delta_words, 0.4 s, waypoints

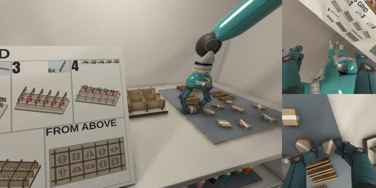R 218 228 359, 0 100 0, -100 0 9, 28, tips 0 -23 146, 12 22 147, -12 22 147. L -273 -192 -41, 0 100 0, 70 0 72, 126, tips 0 75 145, 12 -74 147, -12 -74 147. Base. Head -46 25. Camera 262, 0 42 91, 100 0 0

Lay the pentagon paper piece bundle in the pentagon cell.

R left 9 up 58 away 5 cw 5 close 15t500504499i500498499m500498500 L right 0 E500500
